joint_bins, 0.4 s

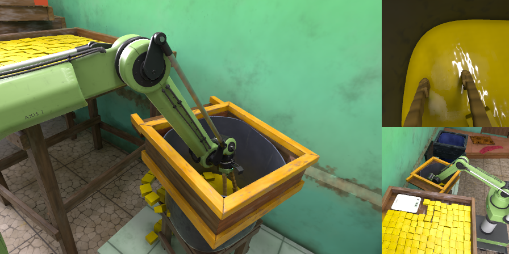R joints 19 78 144 -20 86 80, 841 -371 472, -6 -35 -94, -99 14 1, 65. Torso joints 164. Camera 114 -558 1258, 73 44 -52, 56 -82 9

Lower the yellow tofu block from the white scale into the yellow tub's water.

128 110 122 128 128 128 172 128
